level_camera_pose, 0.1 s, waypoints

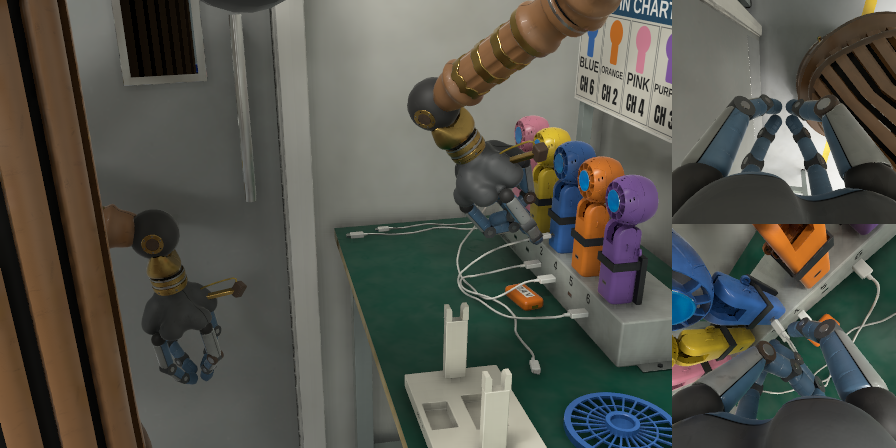R 310 471 1092, 59 80 8, -79 60 -10, 0, tips 0 34 115, 20 0 179, -1 -8 139, -20 0 179. L -275 716 1074, 13 99 9, 82 -6 -57, 16, tips 0 18 179, 18 0 178, 0 -18 179, -17 0 178. Base. Camera 1386, -1 38 93, 100 4 0
R577618523559580508421560490000t500500500i500500500m500500500r500500500 L431679519513599509582494443016t500500500i500500500m500500500r500500500 B500500500

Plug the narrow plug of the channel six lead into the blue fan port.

R578618523559580508421560489001t500500506m499493490
